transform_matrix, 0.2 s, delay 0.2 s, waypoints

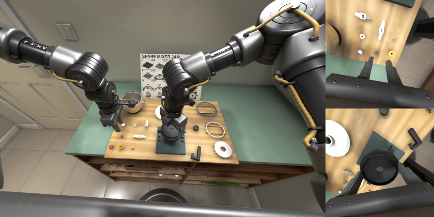R 418 -22 138, 0 0 -100, -70 -72 0, 91. L 415 223 146, 0 0 -100, -100 -1 0, 34. Base. Camera 128 4 615, 65 3 -76, 5 -100 0
right matrix: 0.716 -0.698 0.004 0.418 -0.698 -0.716 -0.003 -0.022 0.005 -0.001 -1.000 0.138; gripper: 0.091
left matrix: 0.012 -1.000 -0.003 0.415 -1.000 -0.012 0.001 0.223 -0.001 0.003 -1.000 0.146; gripper: 0.034
base: 0.000 0.000 0.000

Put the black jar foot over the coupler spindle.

right matrix: 0.715 -0.699 0.004 0.418 -0.699 -0.715 -0.003 -0.022 0.005 -0.001 -1.000 0.114; gripper: 0.081
left matrix: 0.010 -1.000 -0.003 0.416 -1.000 -0.010 -0.012 0.223 0.012 0.003 -1.000 0.146
